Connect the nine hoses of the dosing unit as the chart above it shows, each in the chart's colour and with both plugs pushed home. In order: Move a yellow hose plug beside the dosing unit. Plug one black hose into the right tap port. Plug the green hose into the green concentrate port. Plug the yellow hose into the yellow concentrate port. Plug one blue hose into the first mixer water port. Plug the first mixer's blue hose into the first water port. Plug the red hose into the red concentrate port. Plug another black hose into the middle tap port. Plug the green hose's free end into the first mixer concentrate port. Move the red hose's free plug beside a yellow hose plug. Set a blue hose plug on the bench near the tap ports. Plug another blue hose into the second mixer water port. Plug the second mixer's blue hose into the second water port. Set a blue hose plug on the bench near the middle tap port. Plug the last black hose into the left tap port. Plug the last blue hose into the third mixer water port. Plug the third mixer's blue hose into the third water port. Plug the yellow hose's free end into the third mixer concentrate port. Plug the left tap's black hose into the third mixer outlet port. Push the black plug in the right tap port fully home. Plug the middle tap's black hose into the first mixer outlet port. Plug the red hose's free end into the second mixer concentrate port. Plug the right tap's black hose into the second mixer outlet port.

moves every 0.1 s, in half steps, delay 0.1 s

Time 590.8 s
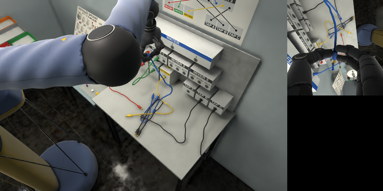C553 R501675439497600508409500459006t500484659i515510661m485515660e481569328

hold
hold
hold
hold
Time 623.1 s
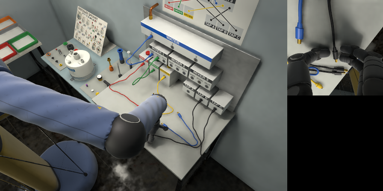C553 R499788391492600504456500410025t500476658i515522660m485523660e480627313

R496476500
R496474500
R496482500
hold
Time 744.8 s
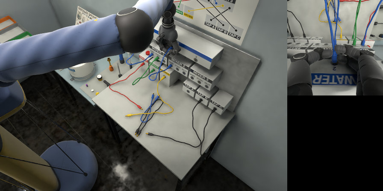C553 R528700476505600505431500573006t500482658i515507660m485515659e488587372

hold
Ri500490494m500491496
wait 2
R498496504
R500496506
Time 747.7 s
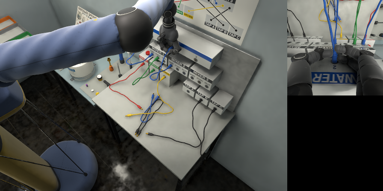C553 R528700477505600505431500573005t500483658i515507660m485515659e488587374

R494498500
R494498498
R492496498
hold
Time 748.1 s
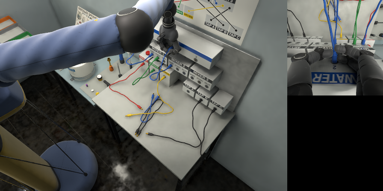C553 R528700477505600505431500573005t500483658i515507660m485515659e488587373

hold
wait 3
R496496500
hold
hold
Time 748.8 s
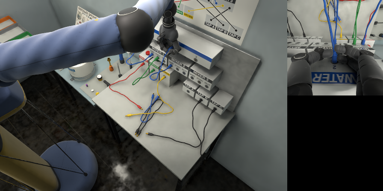C553 R528700477505600505431500573005t500483658i515506660m485515659e488587373

hold
R496496500
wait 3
Ri500490495
Rt500507496i500497497m500495498
Rt500499499i500508499m500502499
Rt500494501i500510499m500506501
Rt500494501i500514500m500506500
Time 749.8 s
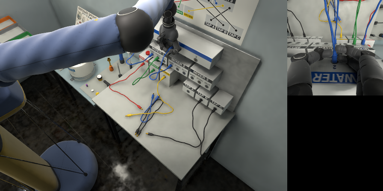C553 R528699477505600505431500573009t500482658i515511659m485517659e488587373

Rt500494501m500505501
Rt500498500i500506501
Rm500501500
hold
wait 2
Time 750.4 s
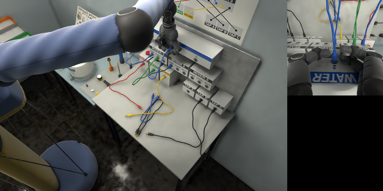C553 R528699477505600505431500573023t500476659i515522660m485522660e488587373

R492486496e500486504
R488476490e498472500
R490464482e496462490
R493464468500500502500
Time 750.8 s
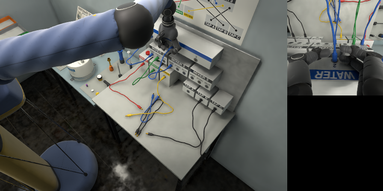C553 R527697475505600505431500573023t500476659i515522660m485522660e488583372

R503466448502500502500
R509486428504500504500
R510500422506498504500e500510422
R509508426506498504500
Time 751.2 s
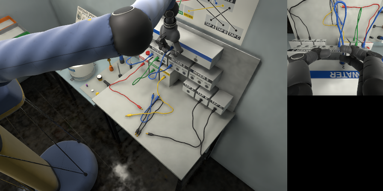C553 R529692463503600507431497573023t500476659i515522660m485522660e487579361

R503522432506498504500
R499536434506498504500
R495544436506498504500
R495546436506498504500
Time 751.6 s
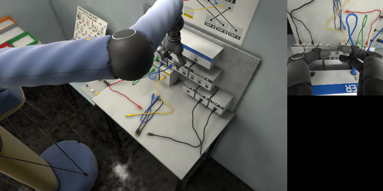C553 R530698449501599512430492571023t500476659i515522660m485522660e487583344

R495548438506498504500
R495550442506498504500
R493558452506498504500
R489568462504500504500
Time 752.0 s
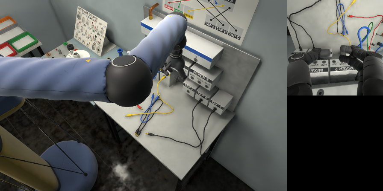C553 R530710436498599516429487570023t500476659i515522660m485522660e485591330

R490572480504500504500
R488574494504500502500
R488576500504500502500
R488574502504500502500
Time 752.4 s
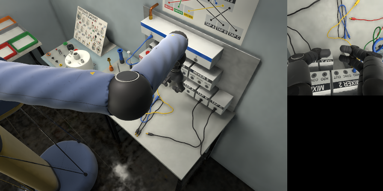C553 R528726432495598519430483569023t500476659i515522660m485522660e485599326

R488574504506500502500e504538510
R488574504
R490574502504502500500
R490574500504502502500
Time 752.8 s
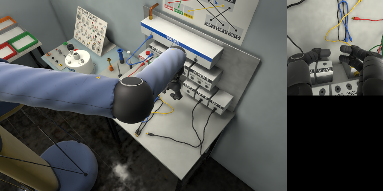C553 R526743433493597521430480568023t500476659i515522660m485522660e486607328

R486578500504500502500
R484576504506500502500e502542518
R482572510
R476566518504500500500
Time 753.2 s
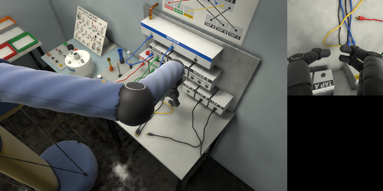C553 R524760434491597524431476568023t500476659i515522660m485522660e487616332

R471560533
R467550543
R459540555
R455534555e503530548
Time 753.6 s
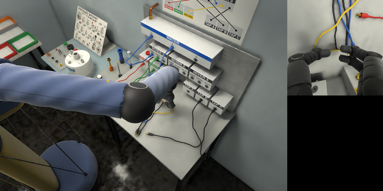C553 R518773441490596525431476568023t500476659i515522660m485522660e487624338

R459522553
R465516543
R471508533
R478502522
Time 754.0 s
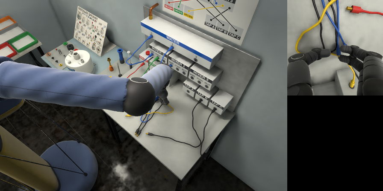C553 R510778452491596525431476568023t500476659i515522660m485522660e488629347

R486500512
hold
hold
R498496500
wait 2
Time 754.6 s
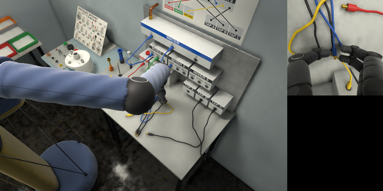C553 R508779454491596525431476568023t500476659i515522660m485522660e488630349

R498500502502498498500
R498506504502496494500
R496512506502492490500
R496514510504490490500e500506510
R498512508504492490500
